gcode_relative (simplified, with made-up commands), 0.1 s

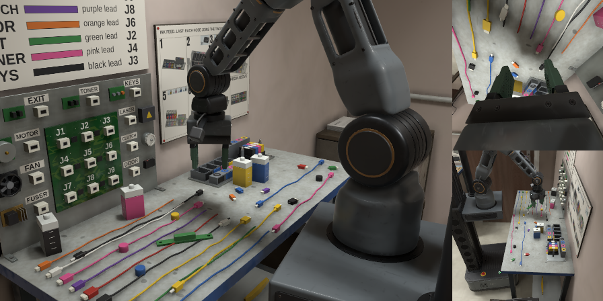R 438 -113 971, 0 0 -100, 91 41 0, 56. Base. Camera 4 690 1301, 42 -85 -32, -90 -44 0

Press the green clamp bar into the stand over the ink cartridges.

G91 G1 X-3.5 Y25.7 Z2.0 A0.0 B0.0 C2.9 S56.4
